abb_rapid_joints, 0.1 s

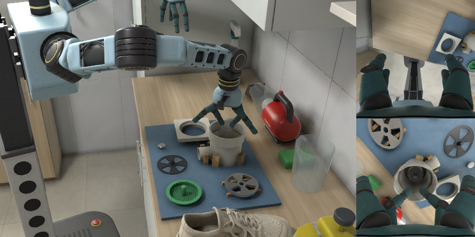R joints -41 121 25 91 -66 70 61, 480 -418 146, 0 0 -100, -70 72 0, 112, tips 19 -91 116, 19 91 116, -19 16 131, -19 -15 131. L joints 109 1 -77 58 -80 111 -29, 493 -22 346, 0 0 -100, 0 -100 0, 112, tips 19 66 131, 19 -66 131, -19 -66 131, -19 66 131. Torso joints 753. Camera -80 -1257 790, 37 77 -53, 90 -43 0
T_ROB_R: MoveAbsJ [-41.1,121.1,24.9,91.5,-66.2,70.3,60.5], vmax, fine, tool0;
T_ROB_R: g_MoveTo 111.7;
T_ROB_R: Set_thumb [18.6,-90.8,116.2];
T_ROB_R: Set_index [18.6,91.0,115.9];
T_ROB_R: Set_middle [-18.6,15.6,130.6];
T_ROB_R: Set_ring [-18.6,-15.5,130.9];
T_ROB_L: MoveAbsJ [108.8,1.0,-77.1,58.1,-80.3,110.7,-29.0], vmax, fine, tool0;
T_ROB_L: g_MoveTo 111.7;
T_ROB_L: Set_thumb [18.6,66.1,131.0];
T_ROB_L: Set_index [18.6,-66.1,131.0];
T_ROB_L: Set_middle [-18.6,-66.1,131.0];
T_ROB_L: Set_ring [-18.6,66.1,131.0];
Set_torso [753.4];

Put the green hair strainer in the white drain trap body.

T_ROB_R: MoveAbsJ [-33.1,114.8,21.0,96.6,-70.2,72.5,61.0], vmax, fine, tool0;
T_ROB_R: g_MoveTo 92.9;
T_ROB_R: Set_thumb [18.6,-54.0,131.2];
T_ROB_R: Set_index [18.6,54.2,130.9];
T_ROB_R: Set_middle [-18.6,20.4,130.6];
T_ROB_R: Set_ring [-18.6,-20.3,130.9];
T_ROB_L: MoveAbsJ [108.8,1.0,-77.1,58.2,-80.3,110.7,-28.9], vmax, fine, tool0;
